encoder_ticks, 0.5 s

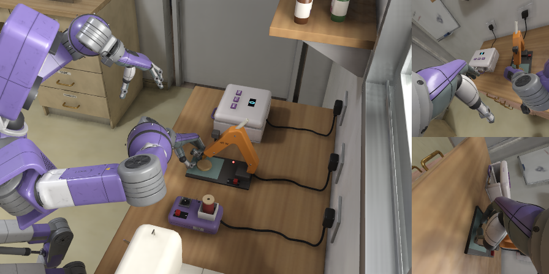R joints -35 142 63 115 -139 72 -130, 608 -151 11, 31 -53 -79, 87 50 1, 5, tips 18 32 106, 18 61 107, 6 44 74, -10 40 66. L joints 143 17 -62 103 73 -115 77, 497 -7 243, 0 0 -100, -100 0 0, 96, tips 15 12 123, 21 -106 124, 4 -106 125, -13 -107 122. Torso joints 235. Camera 173 -974 947, 37 65 -66, 88 -48 1
1650,3668,2769,3356,472,2864,566,5,18,32,106,18,61,107,6,44,74,-10,40,66,3674,2244,1348,3225,2879,742,2926,96,15,12,123,21,-106,124,4,-106,125,-13,-107,122,235

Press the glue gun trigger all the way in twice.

1649,3688,2807,3360,504,2912,566,6,18,32,106,18,62,107,6,44,74,-10,40,66,3666,2247,1344,3231,2875,746,2929,96,15,12,123,21,-106,124,4,-106,125,-13,-107,122,240
